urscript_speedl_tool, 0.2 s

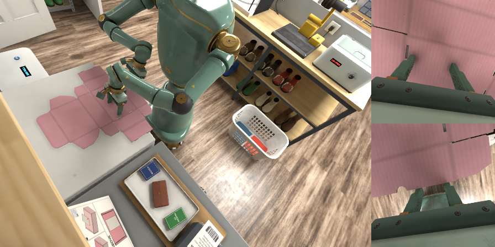R -138 793 692, -29 92 -26, -67 0 74, 44. L -188 769 504, -15 98 -13, -67 0 74, 76. Base. Camera 785, 19 85 50, 98 -22 0

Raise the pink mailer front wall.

speedl(in_tool([0.037, 0.000, -0.031, 0.00, 0.00, 0.00]), a=5) # right
rq_move(153) # right
speedl(in_tool([-0.003, 0.000, 0.002, 0.00, 0.00, 0.00]), a=5) # left
rq_move(79) # left
set_base([0.000, 0.000, 0.00])
